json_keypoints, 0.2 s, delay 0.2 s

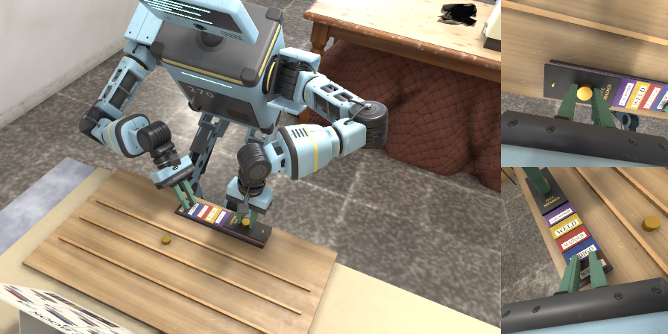R 501 110 790, 23 64 -73, 94 -35 -1, 16. L 507 286 812, 0 -1 -100, -5 -100 1, 24. Camera 1271 534 1723, -71 -23 -67, -38 92 8
{"right": {"points": [473.3, 33.7, 878.4, 484.5, 116.5, 790.4, 518.0, 104.1, 790.2]}, "left": {"points": [506.8, 287.1, 931.8, 506.1, 264.4, 811.9, 508.3, 308.3, 811.7]}}

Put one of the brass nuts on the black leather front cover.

{"right": {"points": [473.8, 34.8, 872.8, 484.6, 116.4, 783.6, 518.1, 103.9, 783.4]}, "left": {"points": [507.2, 287.4, 930.8, 500.3, 280.4, 810.8, 515.8, 293.1, 810.8]}}
